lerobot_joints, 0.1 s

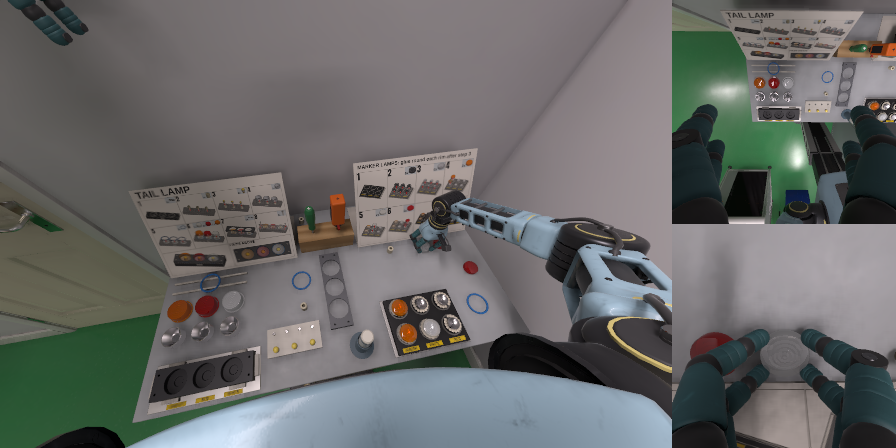R joints 49 54 -80 68 -104 60 106, 473 -400 19, 0 0 -100, 0 100 0, 26, tips 19 -20 131, 19 22 131, -19 23 131, -19 -22 131. L joints 148 24 -135 49 -43 115 -76, 490 284 646, 0 0 -100, 0 -100 0, 112, tips 19 66 131, 19 -66 131, -19 -66 131, -19 66 131. Torso joints 875. Base. Head -10 54. Camera 127 -14 716, 58 -11 -81, -18 -98 0
{"right_j1.pos": 49.4, "right_j2.pos": 54.2, "right_j3.pos": -79.7, "right_j4.pos": 68.1, "right_j5.pos": -104.2, "right_j6.pos": 60.2, "right_j7.pos": 105.6, "right_grip.pos": 24, "right_thumb_x.pos": 18.9, "right_thumb_y.pos": -20.0, "right_thumb_z.pos": 130.7, "right_index_x.pos": 18.6, "right_index_y.pos": 22.4, "right_index_z.pos": 130.8, "right_middle_x.pos": -18.6, "right_middle_y.pos": 22.8, "right_middle_z.pos": 130.7, "right_ring_x.pos": -18.6, "right_ring_y.pos": -22.0, "right_ring_z.pos": 130.6, "left_j1.pos": 148.5, "left_j2.pos": 24.4, "left_j3.pos": -134.8, "left_j4.pos": 49.3, "left_j5.pos": -43.0, "left_j6.pos": 114.6, "left_j7.pos": -76.0, "left_grip.pos": 100, "left_thumb_x.pos": 18.6, "left_thumb_y.pos": 66.1, "left_thumb_z.pos": 131.0, "left_index_x.pos": 18.6, "left_index_y.pos": -66.1, "left_index_z.pos": 131.0, "left_middle_x.pos": -18.6, "left_middle_y.pos": -66.1, "left_middle_z.pos": 131.0, "left_ring_x.pos": -18.6, "left_ring_y.pos": 66.1, "left_ring_z.pos": 131.0, "t1.pos": 875.3, "forward.pos": 0.0, "left.pos": 0.0, "turn_left.pos": 0.0, "pan.pos": -10.5, "tilt.pos": 54.0}

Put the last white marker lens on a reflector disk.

{"right_j1.pos": 50.4, "right_j2.pos": 62.7, "right_j3.pos": -79.4, "right_j4.pos": 83.8, "right_j5.pos": -106.0, "right_j6.pos": 63.6, "right_j7.pos": 113.2, "right_grip.pos": 10, "right_thumb_x.pos": 18.7, "right_thumb_y.pos": -16.8, "right_thumb_z.pos": 129.8, "right_index_x.pos": 18.6, "right_index_y.pos": 18.2, "right_index_z.pos": 129.6, "right_middle_x.pos": -18.6, "right_middle_y.pos": 18.4, "right_middle_z.pos": 129.6, "right_ring_x.pos": -18.6, "right_ring_y.pos": -18.6, "right_ring_z.pos": 129.6, "left_j1.pos": 148.7, "left_j2.pos": 24.6, "left_j3.pos": -134.8, "left_j4.pos": 49.7, "left_j5.pos": -43.0, "left_j6.pos": 114.5, "left_j7.pos": -75.9, "left_grip.pos": 100, "left_thumb_x.pos": 18.6, "left_thumb_y.pos": 66.1, "left_thumb_z.pos": 131.0, "left_index_x.pos": 18.6, "left_index_y.pos": -66.1, "left_index_z.pos": 131.0, "left_middle_x.pos": -18.6, "left_middle_y.pos": -66.1, "left_middle_z.pos": 131.0, "left_ring_x.pos": -18.6, "left_ring_y.pos": 66.1, "left_ring_z.pos": 131.0, "t1.pos": 875.4, "forward.pos": -0.1, "left.pos": -0.1, "turn_left.pos": 0.0, "pan.pos": -10.4, "tilt.pos": 53.9}
